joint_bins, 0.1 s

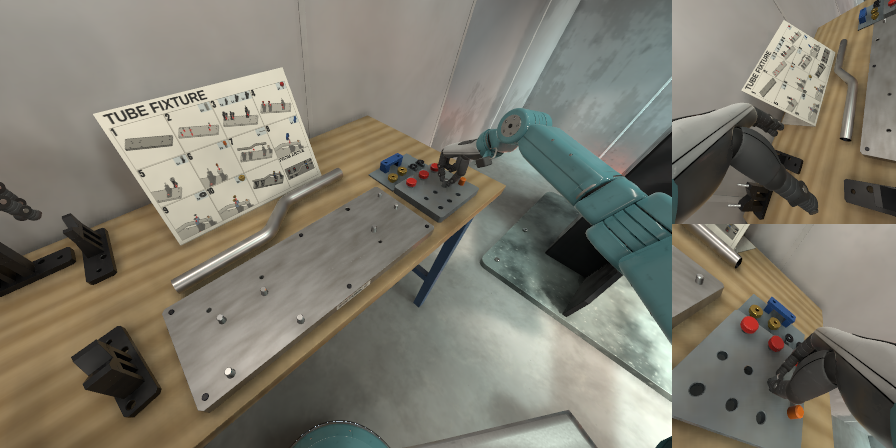R joints 69 44 -48 54 74 -59 -22, 655 -409 894, 0 0 -100, 94 34 0, 0, tips 15 36 124, 16 58 125, 7 44 72. L joints 80 94 -47 132 89 -75 30, 396 359 1098, 0 0 -100, -99 17 0, 96, tips 15 12 123, 21 -106 124, 4 -106 125. Torso joints 284. Base. Camera 155 -13 1337, 66 -11 -75, -17 -99 0

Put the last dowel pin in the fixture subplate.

133 132 120 140 128 126 141 0 128 128 128 128 128 128 128 128 127 128 128 128 128 128 128 128 255 128 128 128 128 128 128 128 128 128 128 128 128 128
